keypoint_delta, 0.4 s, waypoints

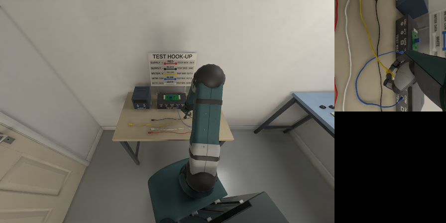R 177 744 595, 48 88 2, -57 29 76, 1, tips 17 35 107, 18 57 108, 7 45 63. Base. Head -20 50. Camera 840, 0 76 65, 100 0 0

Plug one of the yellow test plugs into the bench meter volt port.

R539510534533475521533480504t502516491i503486491 B500500500
